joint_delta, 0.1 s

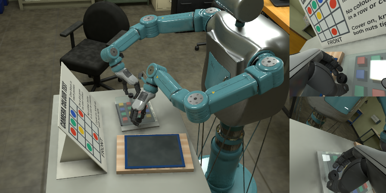R joints 85 31 -88 67 119 -85 -97, 494 -156 54, 0 1 -100, -64 77 1, 33, tips 15 23 125, 24 71 126, 7 70 125. L joints 79 8 -88 91 39 -108 115, 510 32 53, 0 0 -100, -79 -61 0, 32, tips 15 -23 124, 24 -71 126, 6 -70 126. Torso joints 301. Base. Camera 837 1112 1024, -25 -76 -60, -95 30 2

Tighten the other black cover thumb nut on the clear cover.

R500500499501499501502493t500505500i500495500m500497500 L500500500500500501499493t500496500i500506499m500505499 B500500500
